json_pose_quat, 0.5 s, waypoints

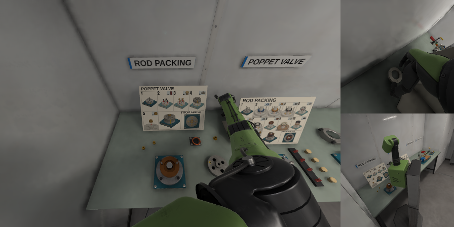R 441 -679 15, -4 -2 -100, -9 -100 3, 36, tips 15 12 112, 15 82 113, 6 43 75, -10 40 66. Base. Head -26 49. Camera 120 -35 674, 59 -29 -75, -44 -90 0
{"arm": {"position": [0.441, -0.679, 0.015], "rotation": [0.013, 0.999, -0.047, -0.019], "gripper": 0.036, "thumb": [0.015, 0.012, 0.112], "index": [0.015, 0.082, 0.113], "middle": [0.006, 0.043, 0.075], "ring": [-0.010, 0.040, 0.066]}, "base": [0.000, 0.000, 0.000], "head": [-0.451, 0.849]}

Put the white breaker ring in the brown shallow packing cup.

{"arm": {"position": [0.441, -0.679, 0.000], "rotation": [0.018, 0.999, -0.044, -0.019], "index": [0.014, 0.082, 0.113], "middle": [0.007, 0.044, 0.074], "ring": [-0.010, 0.041, 0.066]}}
